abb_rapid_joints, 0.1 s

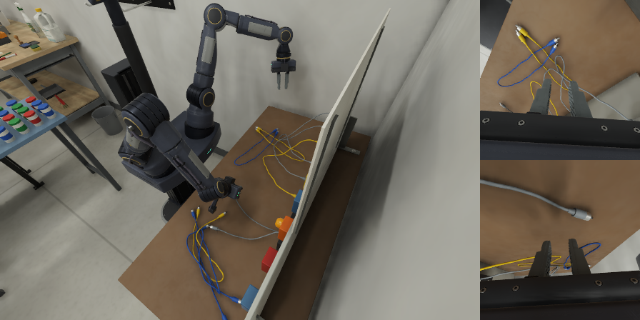R joints -16 44 -23 112 56 45 -140, 419 -59 867, -3 65 -76, -100 -4 0, 25. L joints 80 12 49 87 -9 74 -89, 379 464 1057, 17 -25 -95, 83 55 0, 25. Torso joints 512. Base. Camera 753 -469 1652, -39 53 -76, 85 53 -6
T_ROB_R: MoveAbsJ [-16.3,43.6,-22.8,111.8,55.7,44.9,-139.9], vmax, fine, tool0;
T_ROB_R: g_MoveTo 24.5;
T_ROB_L: MoveAbsJ [79.8,12.0,49.1,87.1,-8.9,74.0,-88.6], vmax, fine, tool0;
T_ROB_L: g_MoveTo 24.6;
Set_torso [512.5];
Set_base [0.0,0.0,0.0];

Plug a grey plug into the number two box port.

T_ROB_R: MoveAbsJ [-16.4,44.2,-23.0,110.7,54.2,46.2,-139.8], vmax, fine, tool0;
